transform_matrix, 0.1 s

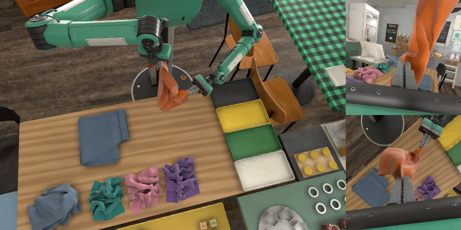R 481 -128 528, -10 16 -98, 51 86 8, 3. L 485 18 247, 37 -91 21, -92 -38 -1, 2. Base. Camera 1034 -239 1293, -39 13 -91, 25 97 3
right matrix: -0.855 0.509 -0.102 0.481 0.491 0.857 0.157 -0.128 0.167 0.084 -0.982 0.528; gripper: 0.003
left matrix: -0.091 -0.925 0.369 0.485 0.190 -0.380 -0.905 0.018 0.977 -0.012 0.211 0.247; gripper: 0.002
base: 0.000 0.000 0.000

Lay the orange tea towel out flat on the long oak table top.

right matrix: -0.781 0.621 -0.065 0.482 0.599 0.775 0.201 -0.138 0.175 0.118 -0.977 0.512; gripper: 0.004
left matrix: -0.051 -0.945 0.323 0.487 0.122 -0.327 -0.937 0.026 0.991 -0.009 0.132 0.263; gripper: 0.003
